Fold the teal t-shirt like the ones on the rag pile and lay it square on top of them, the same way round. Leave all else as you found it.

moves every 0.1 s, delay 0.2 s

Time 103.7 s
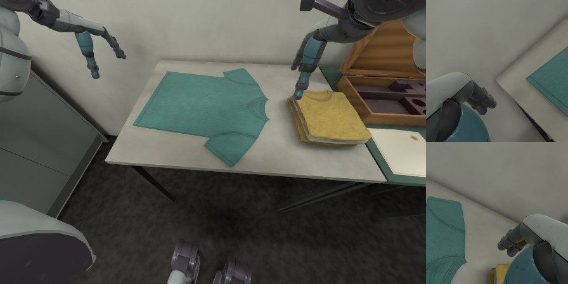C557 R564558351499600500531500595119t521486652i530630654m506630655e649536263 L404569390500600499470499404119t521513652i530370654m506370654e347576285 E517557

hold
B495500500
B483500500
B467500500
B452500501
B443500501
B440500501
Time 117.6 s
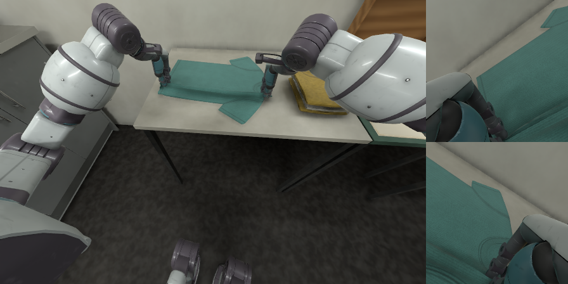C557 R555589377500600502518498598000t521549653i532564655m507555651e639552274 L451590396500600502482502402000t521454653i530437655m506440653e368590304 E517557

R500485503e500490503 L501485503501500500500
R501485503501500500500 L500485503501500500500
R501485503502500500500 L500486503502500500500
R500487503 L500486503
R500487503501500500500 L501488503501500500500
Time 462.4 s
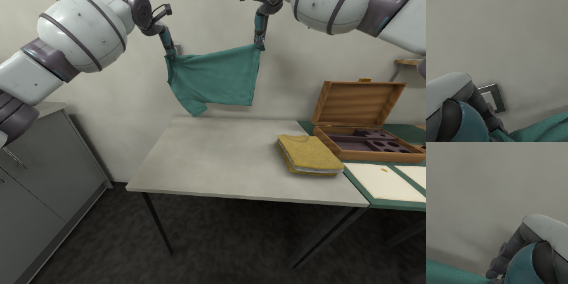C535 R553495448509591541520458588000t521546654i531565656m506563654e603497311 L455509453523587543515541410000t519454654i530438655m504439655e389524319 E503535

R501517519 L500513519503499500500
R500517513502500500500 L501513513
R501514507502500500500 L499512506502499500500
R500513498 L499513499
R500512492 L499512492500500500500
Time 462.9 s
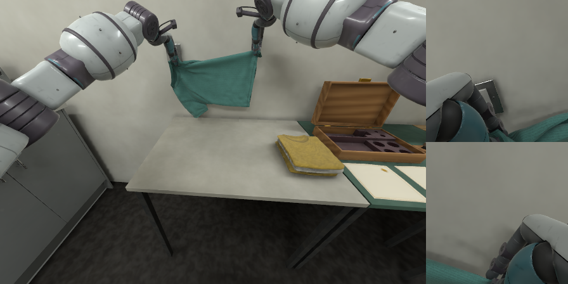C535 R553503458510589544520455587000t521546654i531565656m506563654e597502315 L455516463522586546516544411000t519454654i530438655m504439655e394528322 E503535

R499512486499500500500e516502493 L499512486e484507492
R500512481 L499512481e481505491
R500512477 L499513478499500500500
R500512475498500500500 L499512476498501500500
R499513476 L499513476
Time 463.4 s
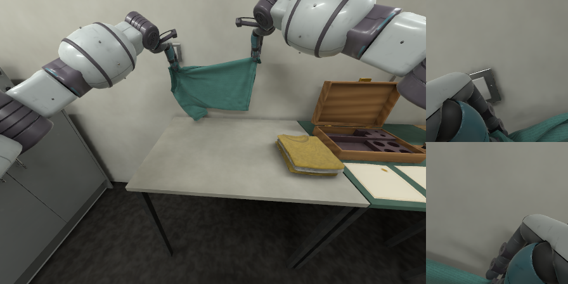C535 R553509454510589545520454587000t521546654i531565656m506563654e604505313 L455522459522585547516544412000t519454654i530438655m504439655e389531319 E503535

R499514476498500501500e519502490 L499514476498501500500
R499516476 L498516476
R499516476498500501500 L499517477498500500500
R500518476 L499517477498500500500
R499518476498500500500 L499519476
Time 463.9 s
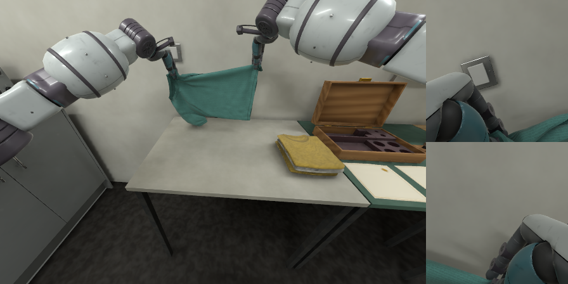C535 R553515443510590544520455587000t521546654i531565656m506563654e615507307 L454528448523586545516543411000t519454654i530438655m504439655e379536313 E503535

R500519476498500500500 L499519475498501500500e482508485
R499519475498500500500 L499519475498501500500e482505485
R499519474498500500500 L498519475
R499521474497500500500e515507490 L499521474498500500500
R499521475e514504490 L499521475
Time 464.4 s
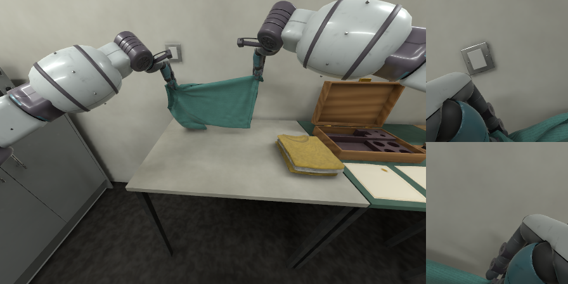C535 R552525430509590542520457588000t521546654i531565656m506563654e623511303 L454539434523587543515541410000t519454654i530438655m504439655e370541307 E503535

R499522474e515505489 L499522474498501500500
R499522474498500501500 L498522474498501500500
R500523474 L499524473
R499523474498500500500 L499523474498500500500
R499523474498500500500 L499524474
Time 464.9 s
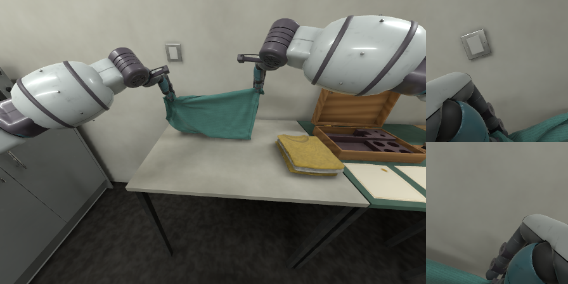C535 R551536417509591540520459589000t521546654i531565656m506563654e631515298 L453550421523588542515539409000t519454654i530438655m504439655e362546299 E503535

R499523474e512506490 L499523475498501500500
R500523475498500500500 L498524476e487505484
R499521476498500500500 L499522477e488502485
R499521478 L499520478498500500500e490503486
R499521479 L499519480
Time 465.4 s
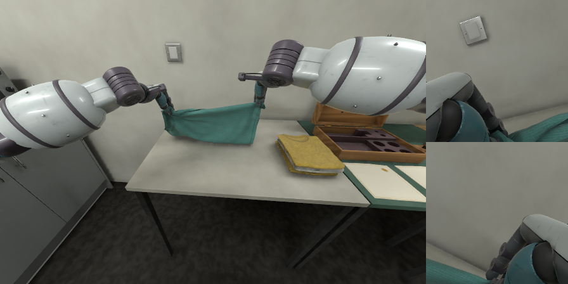C535 R551548403509592538520461590000t521546654i531565656m506563654e637519292 L452561408524589540514537408000t519454654i530438655m504439655e355550290 E503535

R499520480 L499519482
R499520480 L499518483
R500518481 L499517483
R499518482 L499516484
R499518482 L500515485
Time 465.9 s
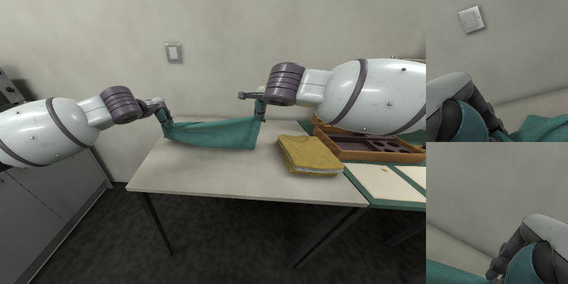C535 R550558393508592537520462590000t521546654i531565656m506563654e641524289 L452571398524589538514536408000t519454654i530438655m504439655e351553284 E503535

R499517483e505505495 L500514487
R500516484e505504495 L499514487e494501491
R499515485e504505496 L499514488e494500491
R500514486e505506495 L499512489
R500514487499500500500e504506496 L499511490
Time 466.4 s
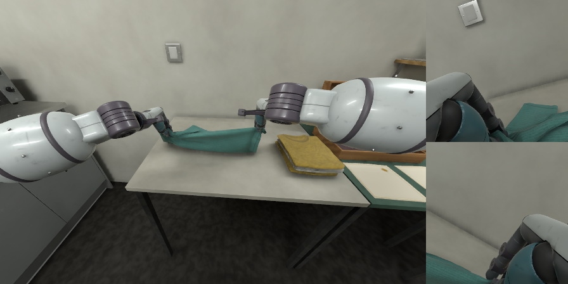C535 R550567384508592537520462590000t521546654i531565656m506563654e644528286 L452579390524589538514536408000t519454654i530438655m504439655e347555279 E503535

R500513489e503506497 L500510491
R499508493e501503499 L500507494
hold
hold
hold
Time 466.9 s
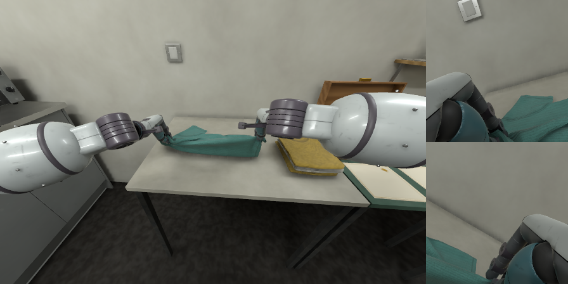C535 R550573378509593536520463590000t521546654i531565656m506563654e646531284 L451584385524589538514536408000t519454654i530438655m504439655e346556275 E503535

hold
hold
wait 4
R500505495 L500503497501500500500
R500509489501500500500 L500506494
R500513485 L500509492501500500500
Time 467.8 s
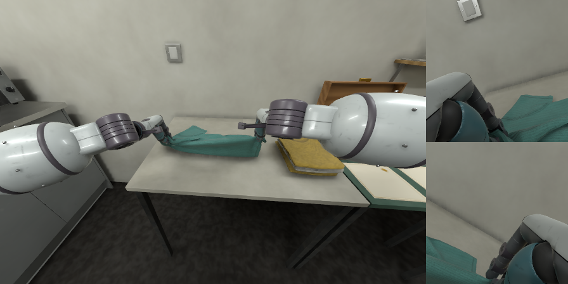C535 R549573378509593536520463591000t521546654i531565656m506563654e646530284 L451584385524589538514536408000t519454654i530438655m504439655e346556275 E503535

R500514483501500500500 L500508492501500500500
R499516483501500500500 L499510492
R499517483501500500500e503507496 L499510491501499500500
R499518483501500500500e505505495 L500510491502499500500
R500517483501500500500 L500511491
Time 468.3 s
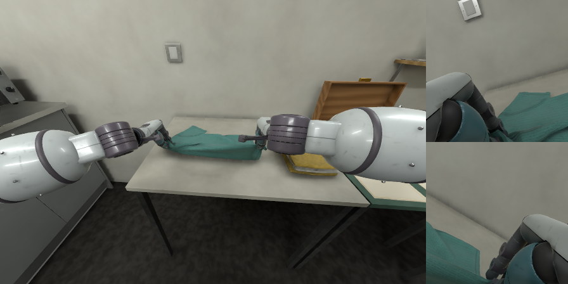C535 R549579371508592538521461590000t521546654i531565656m506563654e647535282 L451588382524589540514537408000t519454654i530438655m504439655e344557273 E503535

R499517483 L500510492501500501500
R499517485 L500509493
R499516486 L500509494
R500515487 L499509495
R500514488 L499507495
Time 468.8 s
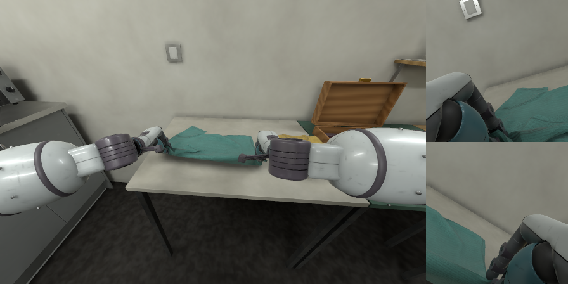C535 R549588363508592539520460589000t521546654i531565656m506563654e649539280 L451593378523588542515539409000t519454654i530438655m504439655e343559270 E503535

R500513490 L500506495
R500512491e500504499 L500505496
R500510493e501502499 L500505497
R500505496e501501499
Re499502500
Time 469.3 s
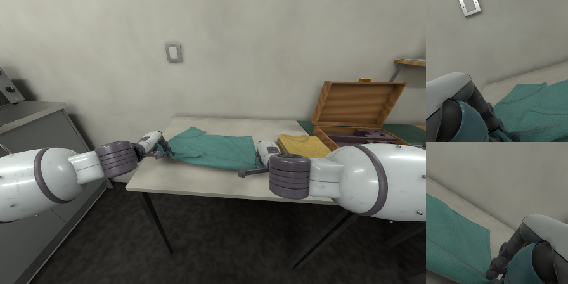C535 R548595357508592539520460589000t521546654i531565656m506563654e650543279 L451596375523588542515539409000t519454654i530438655m504439655e343560268 E503535

hold
hold
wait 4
R500500500501500500500t503531487i497480491m500494496 Lt506469487i498519491m503508495
Rt502514494i498495496m500504499 Lt504486494i499504497m502496498
Rt501494499i500513500m500513500 Lt503506499i499486501m501486500
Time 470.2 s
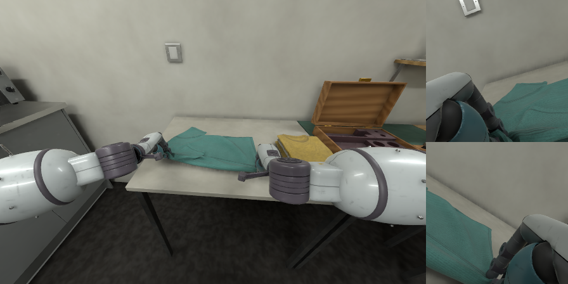C535 R548597356509592539520460589000t521546654i531565656m506563654e650543279 L451597375523588542515539409000t519454654i530438655m504439655e343560268 E503535

Rt503486500i503516500m500514500 Lt502514500i498481501m501481500
Rt502483501i502518500m500518501 Lt502518501i498480501m501483500
Rt500488500i501510499m500511501 Lt500512501i499487499
Rt500496500i501503499m500505501 Lt500504500i500496499m500496500
Ri500499500
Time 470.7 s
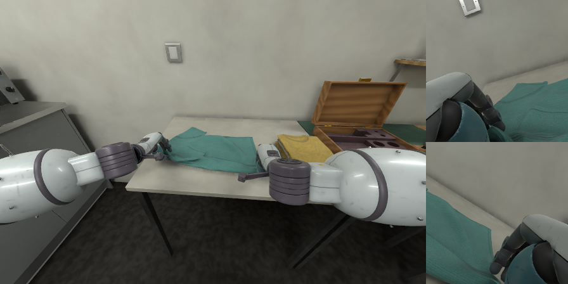C535 R548597356509591540520459589023t522536653i529581655m506578654e650543279 L451597375523588542515539409023t522464653i530420656m506420655e343560268 E503535

Rt500501500 Lt500499500
Li500501500
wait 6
L499500499
R500498499499500500500 L499500496500501500500
R500497499498500500500 L499500493
R500496499498500500500 L499499491500501501500
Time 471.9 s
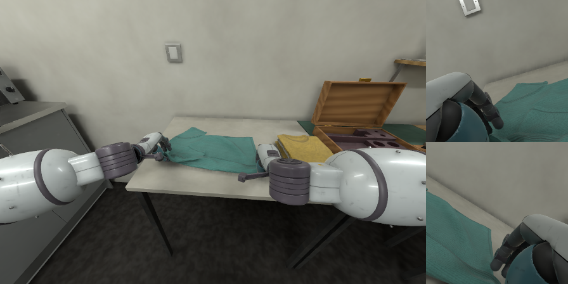C535 R548597356509591540520459589031t522532653i530584655m506583655e650543279 L451597375523588542515539409031t521468653i530417655m506416654e342560268 E503535

R500496499498500500500 L499499491
R500495499498500500500 L499499491500501501500
R500494500498500501500 L500499491
R500494500498500501500 L499499490499501501500e496493495
R500493500497499500500 L499498490499502502500
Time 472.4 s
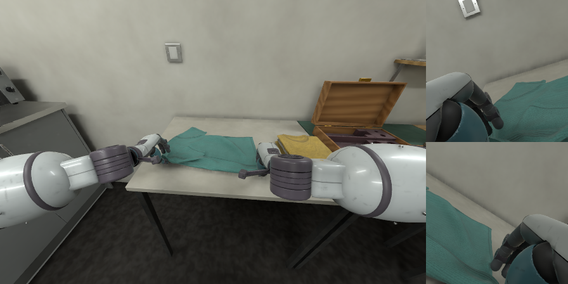C535 R548595355508593537520462590031t522532653i530584655m506583655e650542279 L450597371523588542513540409031t521468653i530417655m506416654e341559265 E503535

R500492500496499500500 L499497490498502502500
R500490501495499501500e501489499 L500496488496503503500
R500489502495499501500e501489499 L499494488495503504500
R500488502495499501500e501489499 L499492488495503504500
R500487502494499501500e500489500 L500491489494503504500
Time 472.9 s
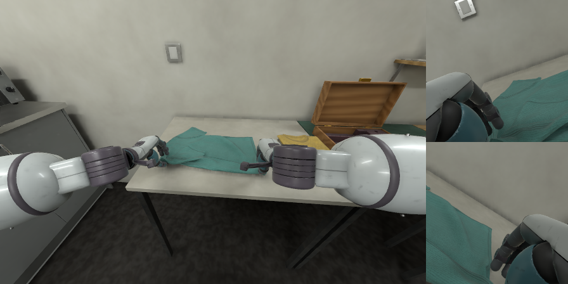C535 R548591355507595531520468593031t522532653i530583655m506583655e650539278 L450596365521590538509537408031t521468653i530417655m506416654e339556263 E503535

R500487503494498501500e501489499 L501490490494504505500
R500487504494498501500 L501489494494504505500
R501488505495498501500 L501489498494504505500
R501489506496498501500 L502488501494504504500
R501490509496498501500 L502488503494505504500
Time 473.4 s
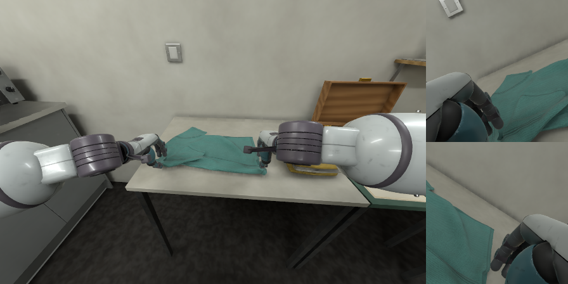C535 R548585356505597522518477596031t522532653i530583655m506583655e651533278 L450591360516595529500529404031t521468653i530417655m506416654e339552263 E503535

R500490511496498501500 L503487504495505504500
R501492514496499501500 L503487506495505505500
R501492516497499501500 L504487506495505504500
R501492517497498500500e496494505 L503487508495505504500
R501493517497498500500e496493505 L503486509496504504500
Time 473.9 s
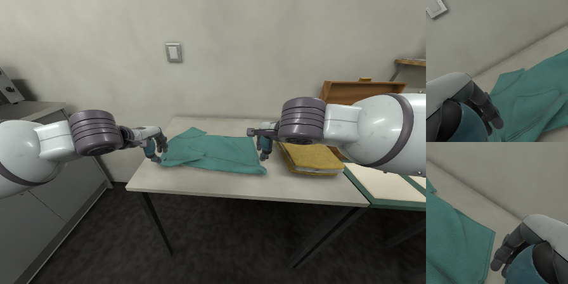C535 R549580360503599515515485598031t522532653i530583655m506583655e650530278 L451585361510598519490519402031t521468653i530417655m506416654e341549269 E503535

R501494518497498501500e497494504 L504486510496504504500
R501495518498499501500 L504487511496504503500
R501495517498499500500 L504489511496504503500e508493515
R500495516498499500500 L503489511497503503500
R500496512 L503491509498502502500
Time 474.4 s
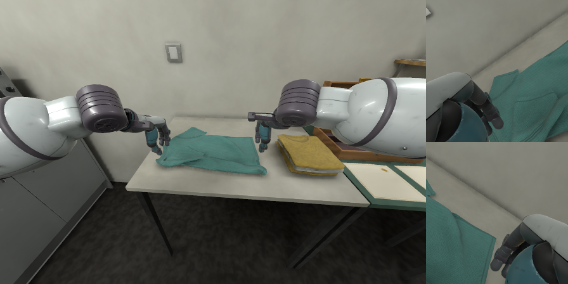C535 R549577369501600509512490599031t522532653i530583655m506583655e648528281 L452579365505599510482511402031t521468653i530417655m506416654e345547277 E503535

R501498506 L502495505499501501500
hold
R500500500
hold
hold
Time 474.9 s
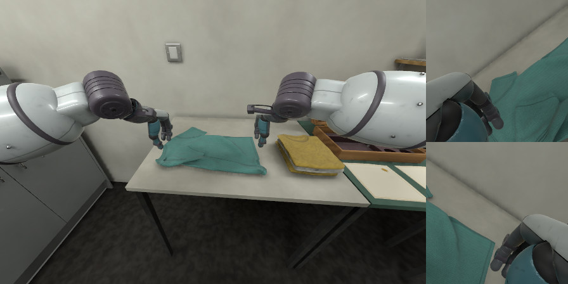C535 R549575374501600507511492599031t522532653i530583655m506583655e646527283 L453575368502600507478507403031t521468653i530417655m506416654e348545281 E503535

hold
R501501506499499500500i500499500m500499500 L503501511499501500500t500499500i500501500m500501500
R501501512t500504499i500496499m500498499 L506500522499503500500
R501503517t500501500i500499500m500499500 L508501530499504501500m500501500
R501504518499499501500t500502500i500498500m500499500 L508501533500504501500
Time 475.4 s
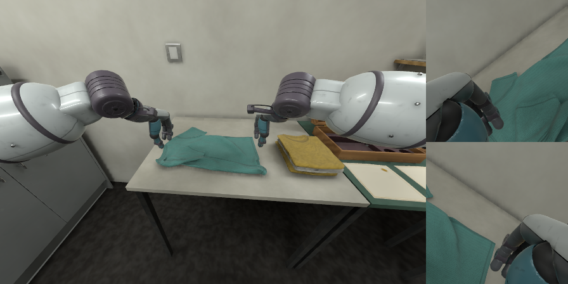C535 R549575375501600507511493599030t522532653i530583655m506583655e646527284 L454575371502600506477506403030t522467653i530417655m506417654e349545283 E503535

R501503518t500504500i500497500m500498500e495499506 L509501534500504500500e516500520
R502503518499499500500t500500501i500501500m500501500 L509501534500504500500e518499521
R502503519m500501500 L510501535500505500500e518500521
R501505520499499500500 L510503537500505500500
R501506521499499501500t500499500i500501500 L510504538500505500500
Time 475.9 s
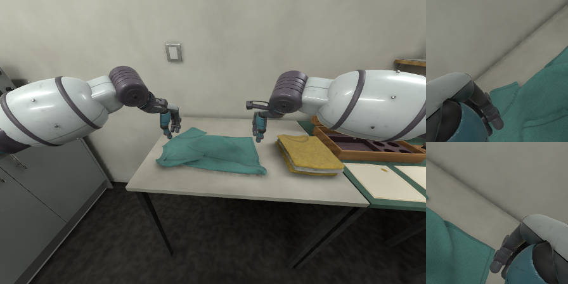C535 R550577384501600505509495599025t522536653i530580654m506582654e643528287 L459576387501600504470504405029t522467653i530418655m506417654e357546293 E503535

R502505521499499501500 L510504537500505501500
R502505520499499500500 L510504535500506501500
R502505519499499500500 L510503534500506500500e521498519
R501506519499499500500 L509504532500505500500e521499518
R501507519 L509504531500505500500e521499517
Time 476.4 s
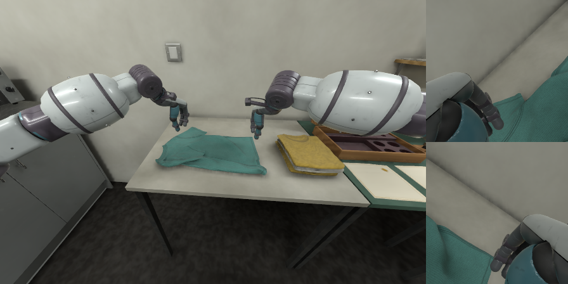C535 R551579394500600502508498600028t522534653i530582655m506582654e639529291 L464578406501600502460502408029t522467653i530418655m506417654e368547304 E503535

R501507518500499500500 L509506528500505500500e521501516
R502508517 L508506528500504500500e521502515
R502507516500499500500 L508508526500503500500
R501508515e493500506 L507509525500503501500
R502508515 L507510523501503501500
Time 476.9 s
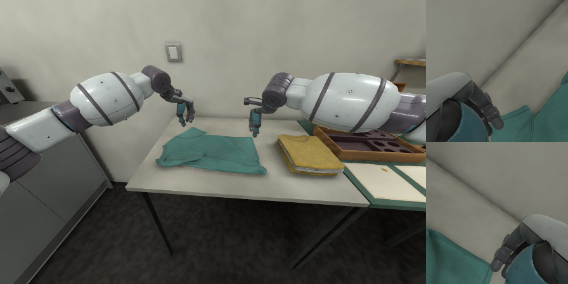C535 R551583403500600501506499600028t522534653i530582655m506582654e635531296 L468580421501600500453501412029t522467653i530418655m506417654e379547313 E503535

R501508514 L507509522501503500500
R501509513 L506512520500503500500
R501508512500499500500 L506511519500503500500
R501509511 L505511517501503500500
R501508510 L504510515501502500500
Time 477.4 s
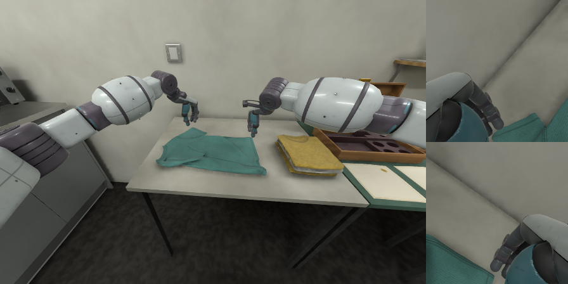C535 R552588411500600500505500600028t522534653i530582655m506582654e632533299 L472586432500600500448500415029t522467653i530418655m506417654e390549319 E503535

R500507509500500501500 L504510512500502500500
R501507509 L504511511500502501500
R501507508500500500500 L504510510501502501500
R501507506 L502509508501502500500
R500504503 L501505504
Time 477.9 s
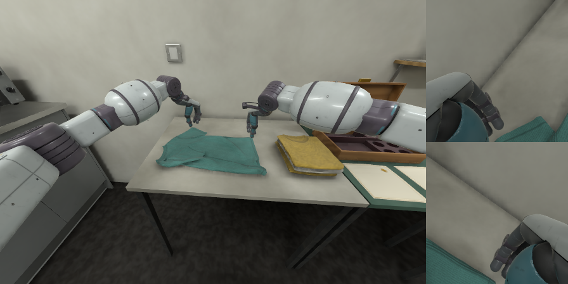C535 R553592415499600500505500600028t522534653i530582655m506582654e629535301 L474591438500600499445500417029t522467653i530418655m506417654e398551323 E503535

hold
L501499500500500500500
hold
L500500500
R500503500 L500503501
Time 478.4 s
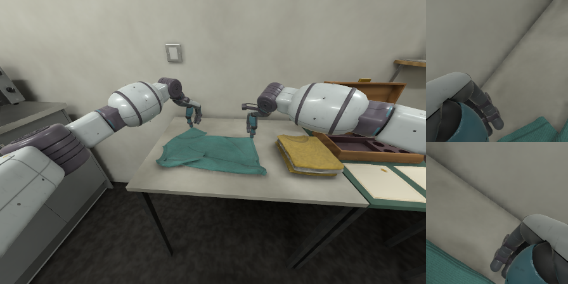C535 R553593417500600500505500600028t522534653i530582655m506582654e628536302 L475593441500600500443500418029t522467653i530418655m506417654e400553324 E503535

R500506501 L500507501
R500510501 L501512502500501500500
R500512501e499502501 L501514503
R500513501 L501514503500501500500
R500512501 L501513502
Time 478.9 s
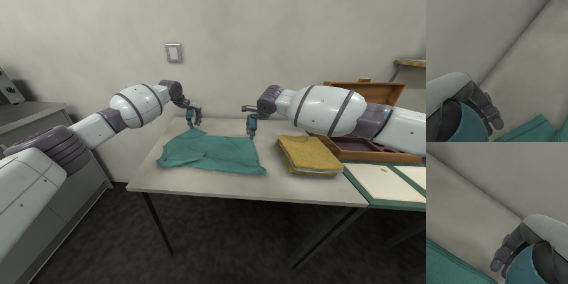C535 R553596417500600500505500600028t522534653i530582655m506582654e628537302 L475597441500600500442500418029t522467653i530418655m506417654e401554324 E503535

R500509500 L501510501
hold
R500501500 L500501500
hold
hold
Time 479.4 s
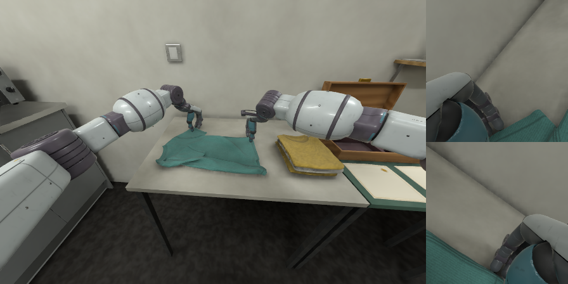C535 R553600417500600500505500600028t522534653i530582655m506582654e628539302 L475601442500600500442500419029t522467653i530418655m506417654e402556324 E503535

hold
R500502500 L500502500
R500503500 L500503500
R500503500 L500503500
R500504500 L500503500
L500503500
L500504501
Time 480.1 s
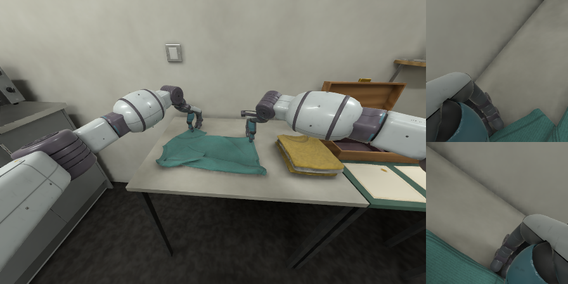C535 R553601417500600500505500600028t522534653i530582655m506582654e628539302 L475602442500600500442500419029t522467653i530418655m506417654e402557324 E503535

Rt500499500 L500504501
L500504501
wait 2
Rt500503500i500497500m500497500 Lt500497500i500504500m500503500
Rt500504500i500495500m500495500 Lt500495500i500506500m500505500
Rt500504500 Lm500505500
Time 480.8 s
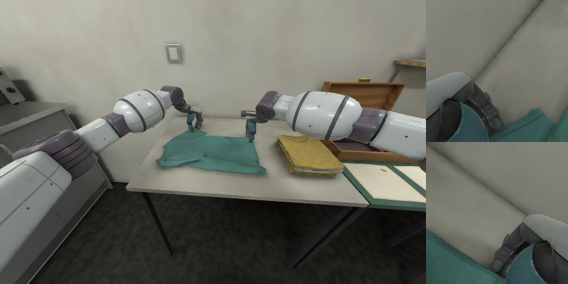C535 R553601418500600500505500600028t521534653i530582655m506582654e628539303 L475602442500600500442500419028t521466653i530418655m506417654e403557324 E503535

Rt500505500i500495500m500495500 Lt500495500i500506500m500505500
Ri500495500m500495500 Lt500495500i500506500m500505500
Rt500504500i500495500m500495500 Li500506500m500505500
R500505501t500505500i500495500m500495500 Lt500495500i500506500m500505500
Rt500505500i500495500m500495500 L500505501t500495500i500506500m500505500
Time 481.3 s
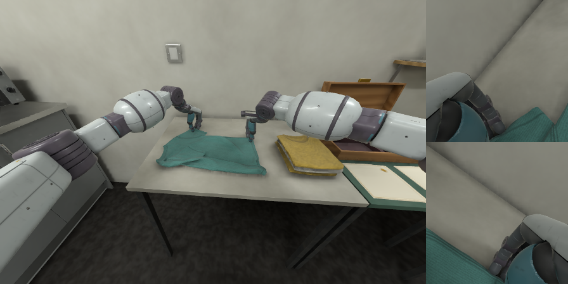C535 R553601418500600500505500600017t521539653i530576655m506576655e628539303 L475602442500600500442500419016t521461653i530426655m506424655e403557324 E503535

Rt500505500i500495500m500495500 Lt500495500i500506500m500505500
R501504501t500506500i500494500m500495500 L500504501t501494500i500507500m500505500
Rt500506500i500494500m500495500 Lt501494500i500507499m500505500
R501505501t500506500i500494500m500494500 Lt501494500m500506500
Rt500507500i500493499m500494500 L500505501t500498500m500506500
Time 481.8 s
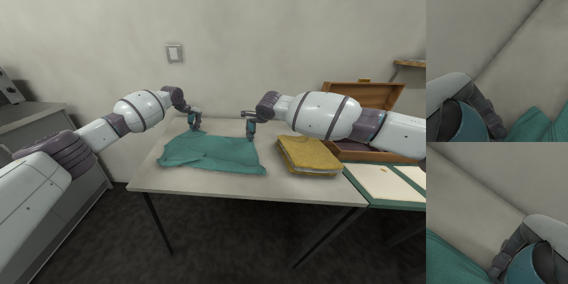C535 R553601418500600500505500600004t521544654i530568655m506568655e628539303 L475602442500600500442500419002t521455654i530434655m506432655e403557324 E503535

Rt500504499i500497499m500499499 Lt501491498i500507498m500503499
R500505501t502516495i499488496m500494497 Lt502478492i499515494m501506496
Rt503528489i499481492m501490495 L500505501t504467486i498522490m501509494
Rt504536484i498475489m501487494 Lt505464485i498524489m501510495
L500504501
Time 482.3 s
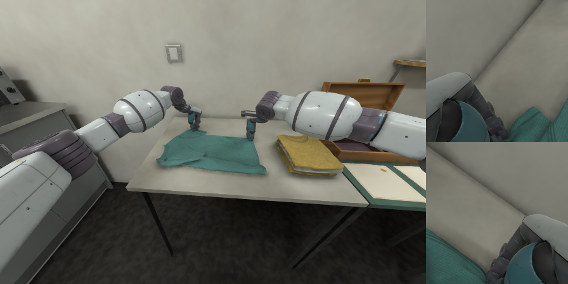C535 R553601418500600500505500600000t521547654i530564655m506564655e628539303 L475602442500600500442500419000t521454654i531436655m506438654e402557324 E503535

Lm501509495
Rt506532486m501494496
R500504500
Lt505466485
R500505501
R500505501 L500505501
hold
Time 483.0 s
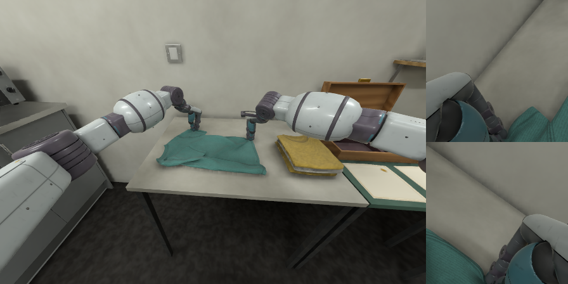C535 R553601418500600500505500600000t519552653i531559654m506559653e628539303 L475602442500600500442500419000t520452654i529436655m506438654e402557324 E503535

hold
hold
hold
hold
L500504501
hold
hold
R500504500 L500505501
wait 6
R500502500 L499500500500499500500
R501499499 L499496498500498500500
R501496498 L499490497500497500500
R501493497 L499486495500496500500
R501491496 L499483494500496500500
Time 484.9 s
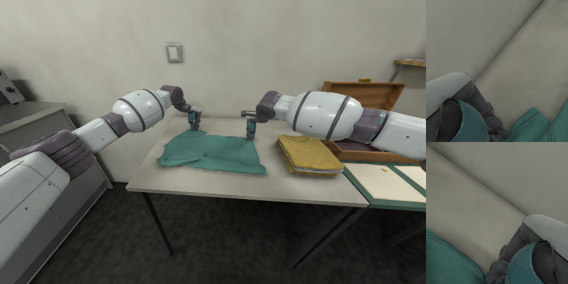C535 R553601417500600500505500600000t519552653i531560654m506559653e628539302 L475601441500600500443500418000t520452654i529436655m506438654e402557323 E503535

R501491496 L499484494500496500500
R501491497 L499484495500496500500
R501492498 L499485496500495500500
R501492498t506531486 L499487496500496500500
R500494498 L499489496500497500500
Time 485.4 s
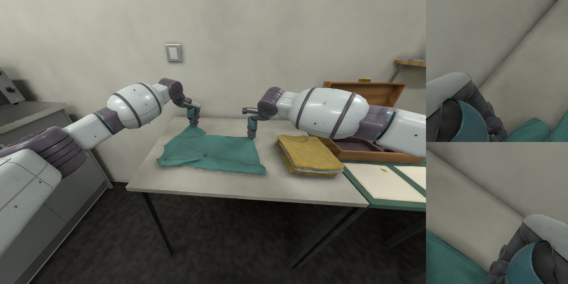C535 R553596415500600500505500600000t519552653i531560654m506559653e629538301 L475593438500600500450500414000t520452654i529436655m506438654e398554323 E503535

R500496499 L499493498
Rt502500501i499503501m500506502
Ri499504501 Li499525489
Rt502500500
R500500500t501500500i500502500
